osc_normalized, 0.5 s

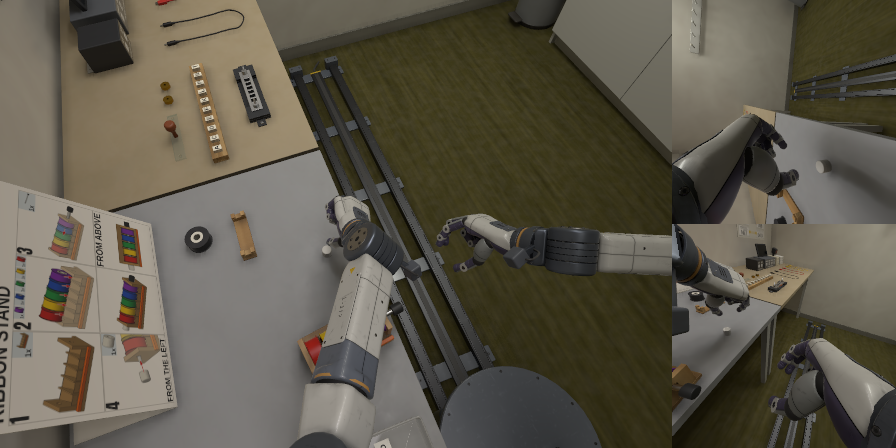R 449 24 85, 16 46 -88, 98 -21 7, 42, tips 15 18 125, 24 75 125, 6 75 125, -10 40 66, -21 39 59. L 625 185 91, 43 36 -83, -64 77 0, 22, tips 15 -21 125, 15 -72 125, 6 -43 74, -10 -40 66, -21 -39 60. Base. Camera 300 373 814, 41 -24 -88, -56 -82 -4

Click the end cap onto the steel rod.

[-0.183, 0.283, -0.074, 0.384, 0.030, 0.147, 0.12, 0.000, 0.000, 0.000, 0.000, 0.000, 0.000, 0.000, 0.000, 0.000, 0.000, 0.000, 0.000, 0.000, 0.000, 0.000, -0.002, 0.104, -0.143, 0.034, -0.048, -0.086, 0.55, 0.000, 0.000, 0.000, 0.000, 0.000, 0.000, 0.000, 0.000, 0.000, 0.000, 0.000, 0.000, 0.000, 0.000, 0.000, 0.000, 0.000, 0.000]
